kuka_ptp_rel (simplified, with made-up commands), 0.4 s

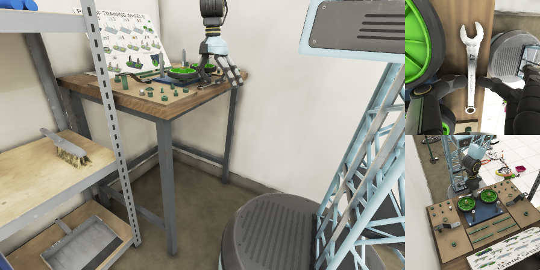R joints -13 48 -39 128 61 32 111, 499 -166 808, -8 2 -100, -99 9 8, 19, tips 0 -23 158, 30 112 167, 0 20 161, -30 112 167. Torso joints 525. Base. Camera 149 586 1012, 40 -78 -49, -88 -48 3

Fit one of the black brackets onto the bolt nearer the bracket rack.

PTP_REL {A1 -0.98, A2 -3.42, A3 -1.26, A4 2.16, A5 -0.28, A6 -1.16, A7 -0.57}
GRIP(19.0)
SET_index({index_x 0.0, index_y 6.7, index_z -5.0})
SET_ring({ring_x 0.0, ring_y 9.8, ring_z -8.2})
